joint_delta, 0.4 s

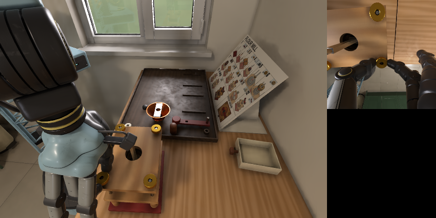R joints -8 32 -21 106 16 45 42, 694 -96 1023, 1 0 -100, 43 -90 0, 24, tips 0 -25 176, 30 95 176, 0 23 178, -30 95 177. Torso joints 555. Camera 912 -141 1364, -46 60 -66, 81 59 -3

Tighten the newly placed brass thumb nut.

R450512435499548511726485t500508498i500500500m500487496r500500500
